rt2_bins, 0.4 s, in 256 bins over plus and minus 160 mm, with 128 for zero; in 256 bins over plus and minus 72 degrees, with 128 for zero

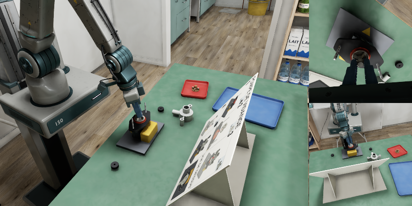R 423 103 119, 15 14 -98, -69 72 0, 14. Camera 891 -442 674, -48 66 -59, 83 56 -4

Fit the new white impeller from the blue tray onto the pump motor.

0 128 128 128 128 128 128 173
